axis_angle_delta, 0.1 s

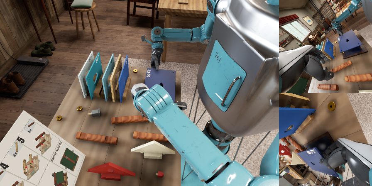R 272 -292 96, 12 99 5, 7 4 -100, 0, tips 17 38 123, 20 53 124, 5 52 124. L 431 44 232, 2 -17 -98, -12 98 -17, 43, tips 15 -18 124, 21 -76 125, 4 -76 125. Base. Camera 525 466 748, -14 -68 -72, -98 20 1

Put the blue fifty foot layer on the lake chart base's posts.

right position: -0.1 0.0 -0.5; rotation: 0.58 -0.80 -0.16 0.4; gripper: 0.0; thumb: 0.5 3.4 -1.8; index: -0.1 -2.3 -1.3; middle: 0.0 -1.0 -0.5
left position: 0.0 0.0 0.0; rotation: 0.04 -0.36 0.93 0.1; gripper: 4.2; thumb: -0.1 0.0 0.0; index: 0.0 0.0 0.0; middle: 0.0 0.0 0.0
base: 0.0 0.0 0.0
